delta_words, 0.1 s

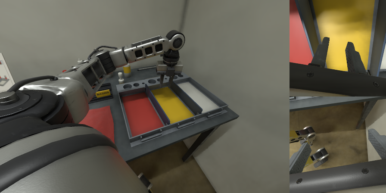R 354 185 53, -25 84 49, 89 0 45, 110. L 108 300 425, -3 100 2, 100 3 2, 32. Base. Head 42 42. Camera 1231, 0 67 74, 100 0 0

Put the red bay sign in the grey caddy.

R right 0 L left 48 near 3 tipnear 2 cw 8 tipleft 1 B500500500
